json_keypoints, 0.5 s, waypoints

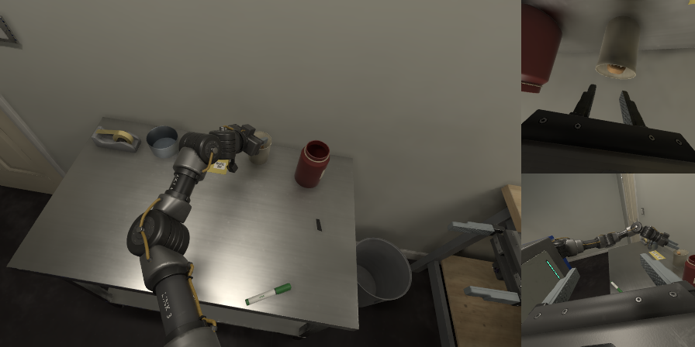R 386 -107 386, 0 100 -7, 100 0 -4, 110. L 798 319 148, 73 -39 -56, 48 88 0, 43. Camera 159 269 876, 56 2 -83, 15 -99 8
{"right": {"points": [385.8, -226.9, 394.3, 320.9, -107.0, 388.8, 450.8, -107.4, 383.1]}, "left": {"points": [710.8, 366.2, 215.0, 813.2, 346.8, 147.7, 783.2, 291.3, 147.7]}}

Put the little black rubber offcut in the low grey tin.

{"right": {"points": [386.5, -226.9, 394.1, 321.6, -106.9, 388.6, 451.5, -107.4, 382.8]}, "left": {"points": [647.7, 299.3, 250.8, 749.4, 281.9, 181.8, 705.8, 244.2, 156.0]}}
